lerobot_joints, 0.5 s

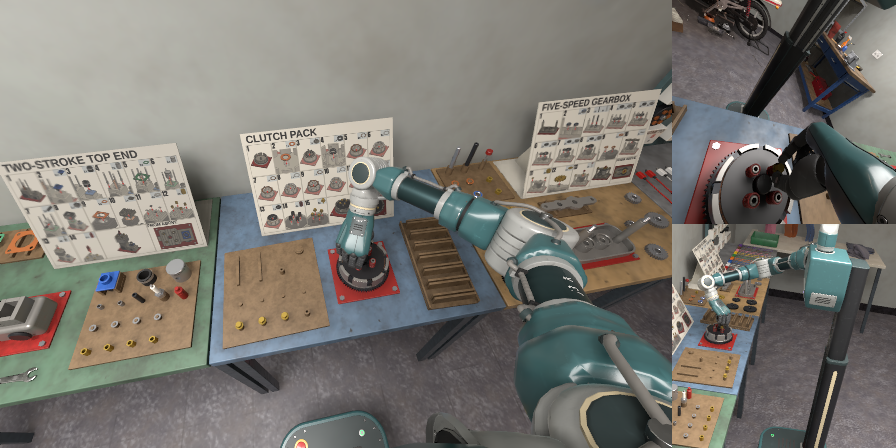R joints 55 36 -70 76 96 -98 -116, 466 -143 901, 1 -1 -100, -89 46 -1, 4, tips 15 33 125, 16 61 126, 6 43 74, -10 40 66, -21 39 59. Torso joints 814. Base. Head -11 53. Camera 127 -18 1527, 59 -11 -80, -19 -98 0
{"j1.pos": 55.3, "j2.pos": 35.9, "j3.pos": -70.5, "j4.pos": 75.6, "j5.pos": 96.2, "j6.pos": -97.6, "j7.pos": -115.7, "grip.pos": 4, "thumb_x.pos": 15.2, "thumb_y.pos": 32.8, "thumb_z.pos": 124.5, "index_x.pos": 15.9, "index_y.pos": 60.8, "index_z.pos": 125.6, "middle_x.pos": 6.1, "middle_y.pos": 43.4, "middle_z.pos": 74.0, "ring_x.pos": -9.6, "ring_y.pos": 39.9, "ring_z.pos": 65.8, "little_x.pos": -21.5, "little_y.pos": 39.2, "little_z.pos": 59.3, "t1.pos": 814.1, "forward.pos": 0.0, "left.pos": 0.0, "turn_left.pos": 0.0, "pan.pos": -11.0, "tilt.pos": 53.0}

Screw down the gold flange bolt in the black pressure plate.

{"j1.pos": 50.0, "j2.pos": 43.5, "j3.pos": -65.7, "j4.pos": 83.1, "j5.pos": 99.2, "j6.pos": -82.1, "j7.pos": -93.0, "grip.pos": 0, "thumb_x.pos": 16.0, "thumb_y.pos": 43.3, "thumb_z.pos": 122.0, "index_x.pos": 16.9, "index_y.pos": 50.0, "index_z.pos": 123.2, "middle_x.pos": 6.1, "middle_y.pos": 43.4, "middle_z.pos": 71.1, "ring_x.pos": -9.6, "ring_y.pos": 39.9, "ring_z.pos": 63.8, "little_x.pos": -21.5, "little_y.pos": 39.2, "little_z.pos": 57.3, "t1.pos": 813.2, "forward.pos": 0.1, "left.pos": 0.0, "turn_left.pos": 0.0, "pan.pos": -11.1, "tilt.pos": 52.9}
